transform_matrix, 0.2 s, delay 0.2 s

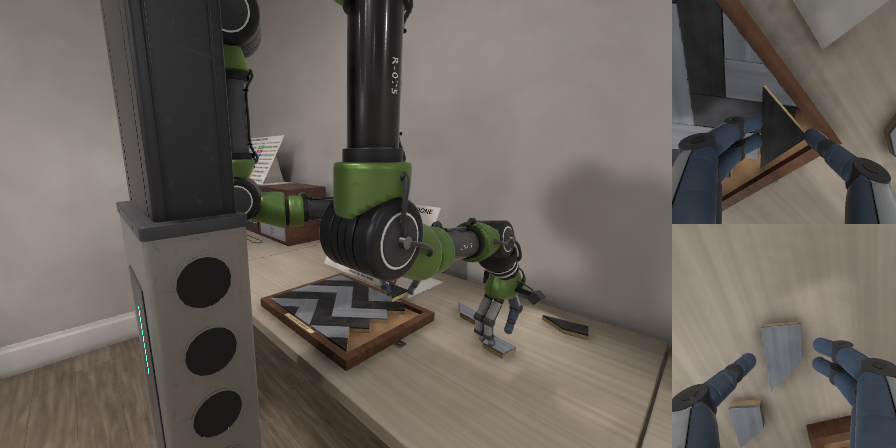R 463 -225 843, -3 0 -100, -99 16 3, 60, tips 0 -39 145, 12 38 146, -12 38 147. L 419 23 875, -2 2 -100, 74 -67 -3, 43, tips 0 30 145, 12 -29 146, -12 -29 146. Base. Camera -217 -501 1235, 61 76 -21, 78 -62 -1
right matrix: -0.161 -0.987 -0.026 0.463 -0.987 0.161 0.000 -0.225 0.004 0.026 -1.000 0.843; gripper: 0.060; thumb: 0.000 -0.039 0.145; index: 0.012 0.038 0.146; middle: -0.012 0.038 0.147
left matrix: 0.673 0.739 -0.024 0.419 0.740 -0.673 0.025 0.023 0.002 -0.034 -0.999 0.875; gripper: 0.043; thumb: 0.000 0.030 0.145; index: 0.012 -0.029 0.146; middle: -0.012 -0.029 0.146
base: 0.000 0.000 0.000

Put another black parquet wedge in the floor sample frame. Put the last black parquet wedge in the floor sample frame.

right matrix: -0.161 -0.987 -0.026 0.463 -0.987 0.161 -0.001 -0.225 0.005 0.026 -1.000 0.843; gripper: 0.059; thumb: 0.000 -0.039 0.146
left matrix: 0.692 0.722 -0.024 0.422 0.722 -0.691 0.024 -0.025 0.001 -0.033 -0.999 0.863; gripper: 0.028; thumb: 0.000 0.022 0.143; index: 0.012 -0.024 0.145; middle: -0.012 -0.022 0.145
